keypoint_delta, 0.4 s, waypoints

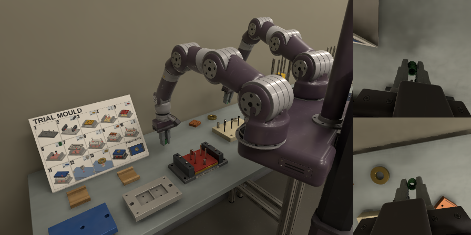R 280 549 1315, -14 97 21, 83 0 56, 19. L -83 591 947, -1 100 0, 83 0 56, 19. Base. Camera 644, -2 44 90, 100 5 0

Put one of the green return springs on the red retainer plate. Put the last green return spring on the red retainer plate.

R460452362525508468518508463 L550459463497500497505500502 B500500500
